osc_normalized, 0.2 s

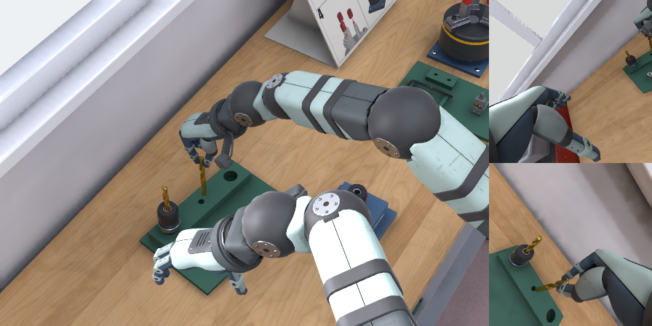R 659 -340 153, -1 0 -100, 99 -17 -1, 1, tips 12 29 105, 14 46 106, 6 37 53, -9 36 47. L 509 -18 347, 0 0 -100, -100 0 0, 81, tips 13 10 103, 18 -89 104, 3 -89 105, -11 -90 102. Base. Camera 258 470 1229, 23 -59 -77, -94 -35 -1

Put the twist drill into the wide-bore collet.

[-0.097, -0.030, 0.091, 0.000, 0.000, 0.000, 1.00, 0.000, 0.000, 0.000, 0.000, 0.000, 0.000, 0.000, 0.000, 0.000, 0.000, 0.000, 0.000, 0.000, 0.000, 0.000, 0.000, 0.000, 0.000, -1.00, 0.000, 0.000, 0.000, 0.000, 0.000, 0.000, 0.000, 0.000, 0.000, 0.000, 0.000, 0.000, 0.000, 0.000, 0.000]
